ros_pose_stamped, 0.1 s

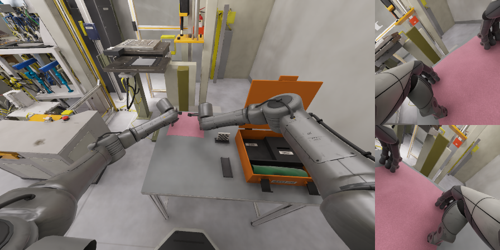R 786 -47 835, 2 0 -100, 100 -6 2, 72, tips 11 4 133, 25 91 136, 6 92 135, -11 92 132. L 807 143 836, 2 0 -100, -100 7 -2, 70, tips 11 -6 134, 25 -92 136, 7 -93 135, -11 -91 131. Base. Camera 137 5 1451, 71 4 -70, 6 -100 0
right_pose: {position: {x: 0.7859, y: -0.0473, z: 0.8353}, orientation: {x: 0.729, y: 0.685, z: 0.007, w: 0.005}}
right_gripper: {position: 0.0715}
right_thumb: {thumb_x: 0.0110, thumb_y: 0.0039, thumb_z: 0.1334}
right_index: {index_x: 0.0248, index_y: 0.0913, index_z: 0.1356}
right_middle: {middle_x: 0.0062, middle_y: 0.0920, middle_z: 0.1350}
right_ring: {ring_x: -0.0113, ring_y: 0.0922, ring_z: 0.1316}
left_pose: {position: {x: 0.8068, y: 0.1434, z: 0.8357}, orientation: {x: -0.683, y: 0.731, z: -0.006, w: 0.006}}
left_gripper: {position: 0.0702}
left_thumb: {thumb_x: 0.0112, thumb_y: -0.0058, thumb_z: 0.1341}
left_index: {index_x: 0.0247, index_y: -0.0917, index_z: 0.1356}
left_middle: {middle_x: 0.0065, middle_y: -0.0927, middle_z: 0.1354}
left_ring: {ring_x: -0.0113, ring_y: -0.0913, ring_z: 0.1314}
base: {forward: 0.0000, left: 0.0000, turn_left: 0.000}

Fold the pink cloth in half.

right_pose: {position: {x: 0.7915, y: -0.0487, z: 0.8331}, orientation: {x: 0.732, y: 0.682, z: 0.010, w: 0.007}}
right_gripper: {position: 0.0545}
right_thumb: {thumb_x: 0.0111, thumb_y: 0.0073, thumb_z: 0.1343}
right_index: {index_x: 0.0248, index_y: 0.0864, index_z: 0.1356}
right_middle: {middle_x: 0.0063, middle_y: 0.0856, middle_z: 0.1351}
right_ring: {ring_x: -0.0113, ring_y: 0.0861, ring_z: 0.1316}
left_pose: {position: {x: 0.8111, y: 0.1439, z: 0.8334}, orientation: {x: -0.683, y: 0.730, z: -0.007, w: 0.007}}
left_gripper: {position: 0.0533}
left_thumb: {thumb_x: 0.0131, thumb_y: -0.0170, thumb_z: 0.1339}
left_index: {index_x: 0.0247, index_y: -0.0867, index_z: 0.1356}
left_middle: {middle_x: 0.0065, middle_y: -0.0864, middle_z: 0.1354}
left_ring: {ring_x: -0.0113, ring_y: -0.0853, ring_z: 0.1314}
base: {forward: 0.0001, left: 0.0000, turn_left: 0.000}
